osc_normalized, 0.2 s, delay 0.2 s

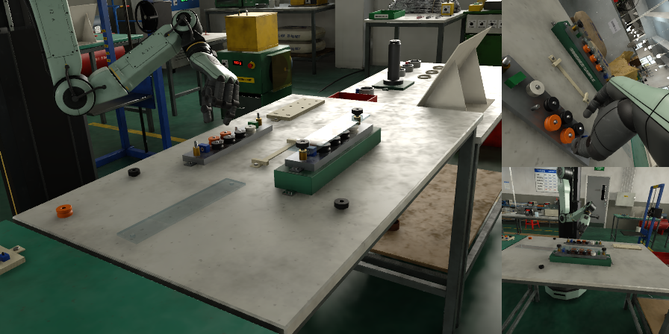R 373 231 83, 6 -34 -94, 100 5 5, 27, tips 19 24 149, 20 88 150, 8 52 90, -13 48 79. Base. Camera 1269 -639 435, -63 69 -37, 76 65 -6

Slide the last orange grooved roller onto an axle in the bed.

[0.145, -0.224, -0.005, 0.001, 0.001, -0.132, 0.52, 0.000, 0.000, 0.000, 0.000, 0.000, 0.000, 0.000, 0.000, 0.000, 0.000, 0.000, 0.000, 0.000, 0.000, 0.000]
